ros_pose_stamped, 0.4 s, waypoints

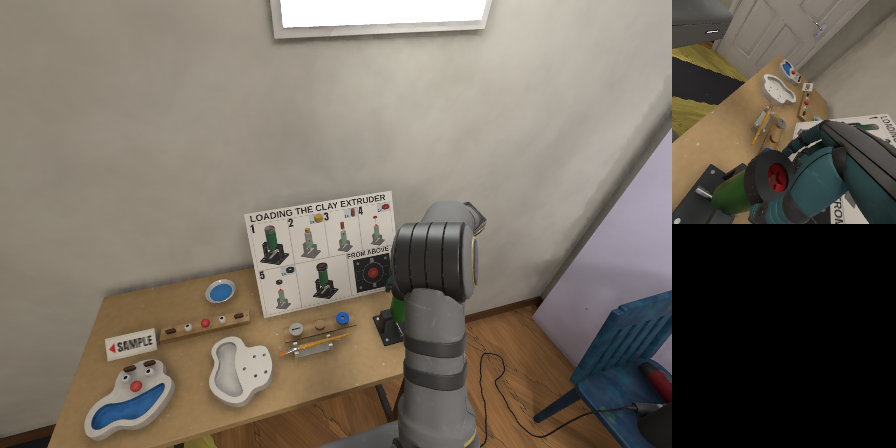R 417 -141 176, 0 0 -100, 17 99 0, 40, tips 13 4 104, 13 76 106, 5 36 62. Base. Camera 22 136 759, 74 -20 -64, -27 -96 0
pose: {position: {x: 0.4172, y: -0.1413, z: 0.1763}, orientation: {x: -0.084, y: -0.996, z: -0.001, w: 0.002}}
gripper: {position: 0.0402}
thumb: {thumb_x: 0.0131, thumb_y: 0.0035, thumb_z: 0.1043}
index: {index_x: 0.0130, index_y: 0.0763, index_z: 0.1055}
middle: {middle_x: 0.0055, middle_y: 0.0363, middle_z: 0.0623}
base: {forward: 0.0000, left: 0.0000, turn_left: 0.000}

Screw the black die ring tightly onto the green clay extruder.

pose: {position: {x: 0.4170, y: -0.1409, z: 0.1770}, orientation: {x: -0.085, y: -0.996, z: -0.001, w: 0.002}}
gripper: {position: 0.0354}
thumb: {thumb_x: 0.0131, thumb_y: 0.0039, thumb_z: 0.1042}
index: {index_x: 0.0131, index_y: 0.0679, index_z: 0.1055}
middle: {middle_x: 0.0055, middle_y: 0.0363, middle_z: 0.0624}
base: {forward: -0.0002, left: 0.0006, turn_left: 0.000}
